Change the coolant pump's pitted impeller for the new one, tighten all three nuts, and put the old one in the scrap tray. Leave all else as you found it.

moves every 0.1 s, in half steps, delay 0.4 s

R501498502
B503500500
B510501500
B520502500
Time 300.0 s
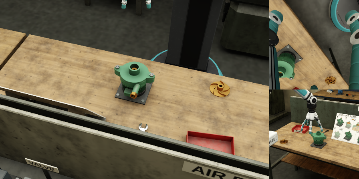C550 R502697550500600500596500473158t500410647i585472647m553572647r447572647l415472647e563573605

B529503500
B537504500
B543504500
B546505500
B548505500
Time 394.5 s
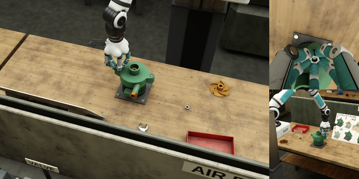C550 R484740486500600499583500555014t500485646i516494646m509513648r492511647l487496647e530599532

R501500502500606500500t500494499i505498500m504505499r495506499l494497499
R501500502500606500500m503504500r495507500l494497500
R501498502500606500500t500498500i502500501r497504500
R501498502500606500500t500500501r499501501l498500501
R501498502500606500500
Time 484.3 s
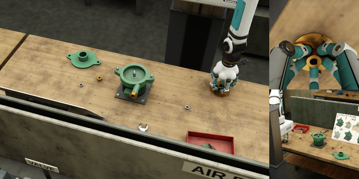C550 R599769482500600500451500413028t500478647i521493646m513517647r487518647l479493647e595605497

R499494503t500522488i472509480m482476480r518476480l528509480
R499490503t500521488m483477481r517477481
R499486503
R499482503m484477481
R500472500
R500460500
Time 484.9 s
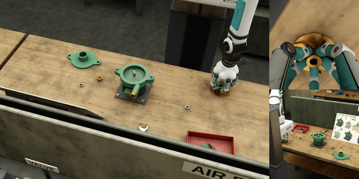C550 R599769482499600500451500413022t500481646i518494646m511515646r489515646l482494646e595605497

R498458501
R496462502
R496476502
hold
hold
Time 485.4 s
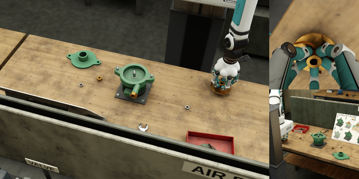C550 R600763482500600500451500413022t500481646i518495646m511515646r489515646l482494646e595600501

hold
hold
hold
R499476503500488500500i473508482r515476481l527508481
R499452503500474500500
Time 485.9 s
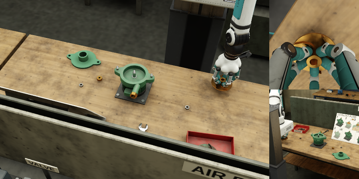C550 R599758482500600500451500413022t500481646i518495646m511515646r489515646l482494646e593596504

R496422502499456498500
R488406504500442500500
R464410500500430500500
R438428498500424500500
R415452496500424500500
R401474499500428500500
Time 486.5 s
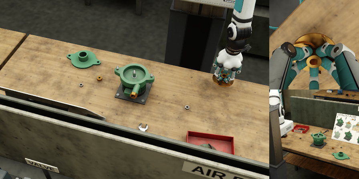C550 R599749482500600500468500405022t500481646i518495646m511515646r489515646l482494646e591589511

R391490501501430502500
R385496502501432502500
R382498501501434502500
R382498501499434503500m485476481
R383498499499434503500
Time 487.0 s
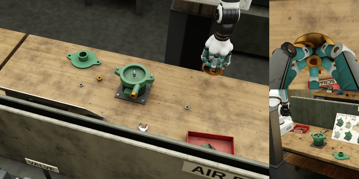C550 R582733482501600500535499406022t500481646i518495646m511515646r489515646l482494646e579578524

R385498498501434502500
R385498498500434500500
R383498499498434501500
R383498499499434503500
R386498500499434503500
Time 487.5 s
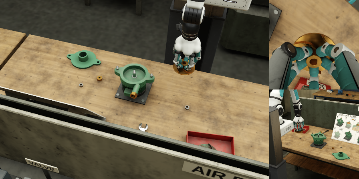C550 R551733482501600500583499445022t500481646i518494646m511515646r489515646l482494646e563579525

R390498500499436503500
R395498501501440502500
R420504502501454502500
R449512501499470503500
R476510501499484503500
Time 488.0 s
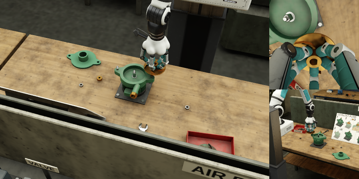C550 R520733481501600500600499503022t500481646i518494646m511515646r489515646l482494646e548583525

hold
hold
hold
hold
R501498502
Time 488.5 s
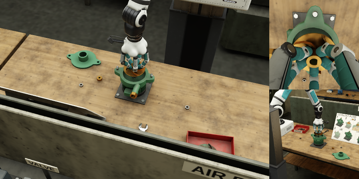C550 R501735481500600500592500539022t500481646i518494646m511515646r489515646l482494646e539588524

R503498501
hold
hold
Ri473507482r515477482
hold
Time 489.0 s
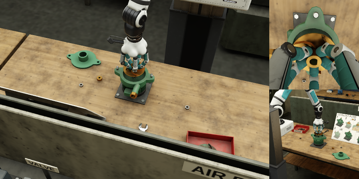C550 R501735481500600500592500539022t500481646i518494646m511515646r489515646l482494646e539588524

R501500502
R502508499500498500500
R502514499
R501516502
R501516502
R501516502
R499514503
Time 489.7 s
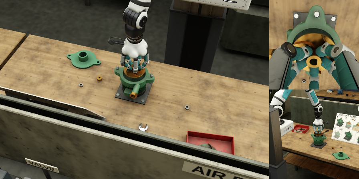C550 R502737481500600500592500540022t500481646i518494646m511515646r489515646l482494646e538588523

R500508504
R502500504
hold
hold
R501502502
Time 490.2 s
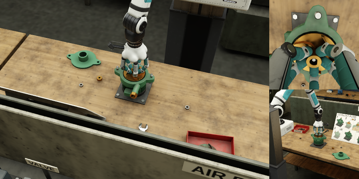C550 R502742481500600500592500540022t500481646i518494646m511515646r489515646l482494646e536592521

R501508502
R501510502
R501510502
R501512502
R501510502
R501504502
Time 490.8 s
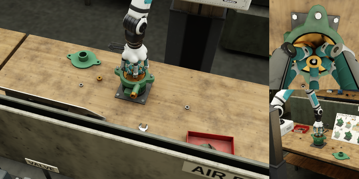C550 R502743481500600500592500540022t500481646i518494646m511515646r489515646l482494646e535593520

hold
hold
R501506502t500511494i486504492m492488492r508487492l515504491
Rt500499500i499500500m500499500r500499500l501500500
Ri501500500m500501500r499500500l499500500
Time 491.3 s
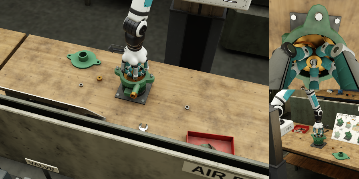C550 R502746481500600500592500540022t500481646i518494646m511515646r489515646l482494646e534594519

Rr500501500
Rt500500499i500500499m500500499r500500499l500500499
Rt500499500m500500499r499501500l499500500
R502500504t500495500i504498500m503503500r497504500l495498500
Rt500492500i506497500m504506500r495506500l492497500
Rt500492500i507497500r495507500
Rt500496501i507498501m503506501r495506501l494498501
R501498502m502505501r496505501l496499501
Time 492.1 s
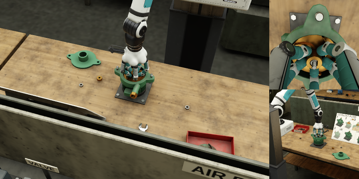C550 R502747481500600500592500540026t500479646i520494646m513517646r488517646l480494646e534595518

R501494502t500501500i501501500m500501500r499501500l499500500
R501490502t500509496i488505495m492490495r507490495l512504495
R501484502t500517492i477508488m485480488r514480489l523507488
R501478502t500518490i474508485m484478485r516478485l526508485
R498470501t500511494i483506490m490486490r510487491l517506490
